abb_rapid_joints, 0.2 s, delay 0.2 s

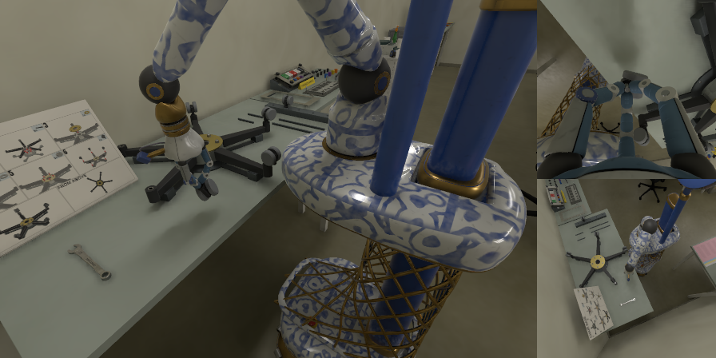R joints -66 35 -23 110 11 44 94, 353 290 914, -1 -14 -99, 56 -82 12, 5, tips 0 -11 146, 12 6 146, -6 4 144. Torso joints 576. Base. Camera -131 635 1296, 49 -66 -56, -82 -58 -3
MoveAbsJ [-66.0,35.0,-22.7,109.9,10.7,44.0,94.3], vmax, fine, tool0;
g_MoveTo 4.7;
Set_thumb [0.0,-10.8,146.1];
Set_index [11.6,5.8,146.1];
Set_middle [-6.0,4.0,143.7];
Set_torso [576.0];
Set_base [0.0,0.0,0.0];

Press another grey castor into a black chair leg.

MoveAbsJ [-72.0,46.6,-22.5,99.9,-0.9,53.8,90.5], vmax, fine, tool0;
g_MoveTo 0.0;
Set_thumb [1.0,-0.6,141.2];
Set_index [-0.6,-6.9,136.3];
Set_middle [-4.9,3.3,142.6];
Set_base [0.1,0.0,0.0];
